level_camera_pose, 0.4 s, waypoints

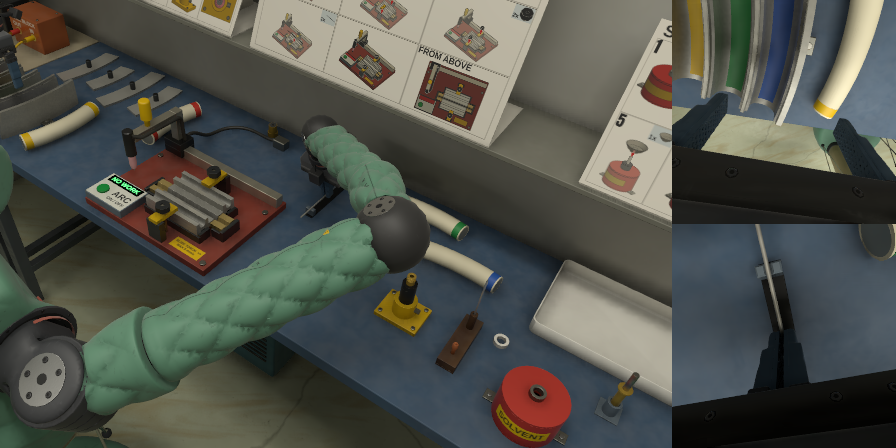R 59 961 1155, 14 97 21, 83 0 -55, 3. L -787 825 1376, 0 100 0, 80 0 -61, 110. Camera 992, 6 68 73, 100 -8 0
R515740539514597521583500445003 L303706594500600500580500439110

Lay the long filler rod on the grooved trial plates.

R507732537511597521590499456000
